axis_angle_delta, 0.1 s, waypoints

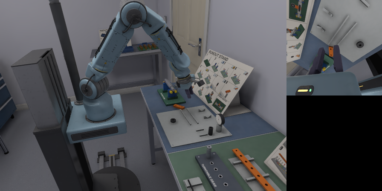R 534 -77 135, 28 -4 -96, -69 -71 -17, 26. Base. Camera 165 -891 611, 13 88 -46, 98 -19 -8

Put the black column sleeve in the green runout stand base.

position: 2.4 -15.7 -4.1; rotation: -0.32 0.12 0.94 26.4
base: 0.0 0.0 0.0
